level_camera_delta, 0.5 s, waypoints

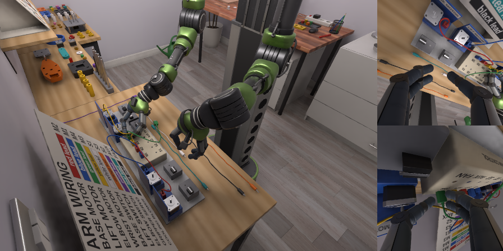R -223 629 604, -25 53 -81, 93 -11 -36, 19, tips 0 -18 145, 12 18 147, -12 18 146. L 4 523 434, -15 98 9, -89 -18 42, 26, tips 0 22 145, 12 -21 147, -12 -21 147. Base. Camera 1502, 1 70 72, 100 -2 0

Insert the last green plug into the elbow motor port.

R504479512501499501501t500498500i500502500m500501500 L500500501500500500500t500501500i500500500m500500500 B500501500
